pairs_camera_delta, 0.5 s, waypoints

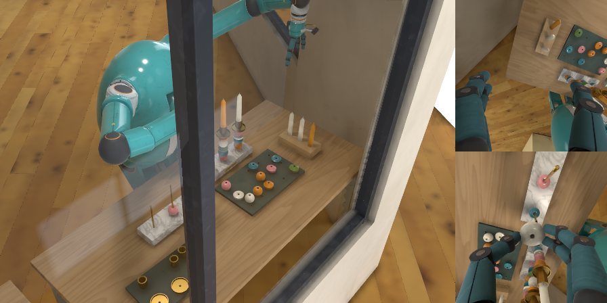R -123 52 1779, 0 75 67, -91 -27 30, 33, tips 0 -24 146, 12 27 146, -12 25 146. L 269 -394 1999, -1 75 66, -44 59 -67, 126, tips 0 75 145, 12 -74 147, -12 -74 147. Base. Camera 1432, 1 -75 -67

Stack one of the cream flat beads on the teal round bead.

R: position x=-12 y=+8 z=+6 rotation rx=-0.2 ry=-1.4 rz=-0.5 grip=-15 thumb thumb_x=+0 thumb_y=+8 thumb_z=-2 index index_x=+0 index_y=-8 index_z=-2 middle middle_x=+0 middle_y=-7 middle_z=-2 | L: position x=+0 y=+1 z=+1 rotation rx=+0.1 ry=+0.0 rz=+0.1 | base forward=+0 left=+0 turn_left=+0.0
